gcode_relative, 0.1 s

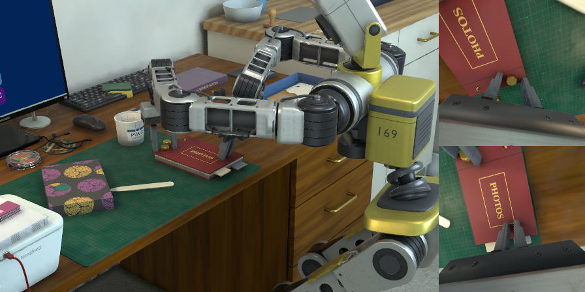R 363 76 41, 34 -5 -94, -15 -99 0, 10. L 530 110 42, 0 0 -100, 65 76 0, 40. Base. Camera -524 1561 843, 47 -78 -41, -86 -52 -1

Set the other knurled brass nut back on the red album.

T2 G91 G1 X-0.1 Y0.0 Z6.7
